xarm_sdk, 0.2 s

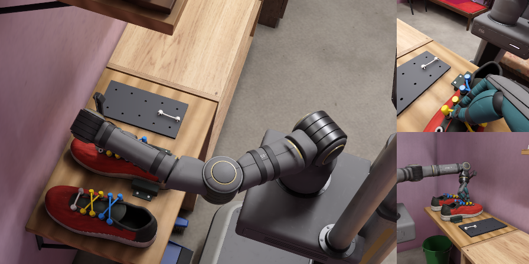R 521 72 95, 34 -40 -85, -94 -15 -31, 0, tips 12 35 105, 14 44 106, 6 37 54. Base. Camera 217 901 1515, 7 -54 -84, -95 -30 11
arm.set_servo_cartesian([521.0, 71.9, 95.1, -160.0, -25.1, -89.7])
arm.set_gripper_position(0)
arm.move_thumb(12.5, 34.6, 105.0)
arm.move_index(13.8, 43.5, 105.6)
arm.move_middle(5.5, 37.0, 54.1)
base.move(0.0, 0.0, 0.0)

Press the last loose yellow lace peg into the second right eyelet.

arm.set_servo_cartesian([521.1, 71.6, 95.0, -160.0, -25.2, -89.7])
arm.set_gripper_position(4)
arm.move_thumb(13.7, 43.6, 102.3)
arm.move_index(16.1, 33.0, 102.2)
arm.move_middle(5.5, 37.0, 54.9)
base.move(0.1, -0.1, 0.0)
